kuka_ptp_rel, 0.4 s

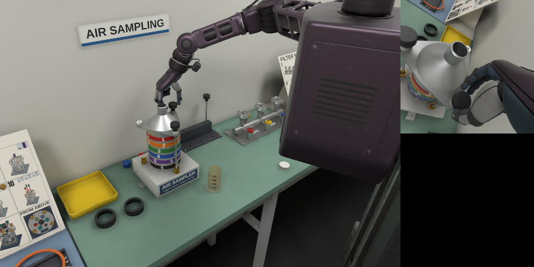R joints 88 54 -110 79 106 -44 -29, 542 -266 1029, -12 -13 -98, 68 71 -18, 33, tips 13 16 105, 20 61 105, 5 62 105, -8 34 55, -18 33 50. Torso joints 826. Base. Camera 47 478 1487, 39 -75 -54, -88 -47 1

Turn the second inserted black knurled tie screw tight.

PTP_REL {A1 -3.75, A2 -1.25, A3 6.35, A4 -4.38, A5 2.86, A6 -6.79, A7 -13.36}
GRIP(25.9)
SET_thumb({thumb_x 0.3, thumb_y 3.3, thumb_z -0.8})
SET_index({index_x 0.0, index_y -4.0, index_z 0.0})
SET_middle({middle_x 0.0, middle_y -1.9, middle_z 0.1})
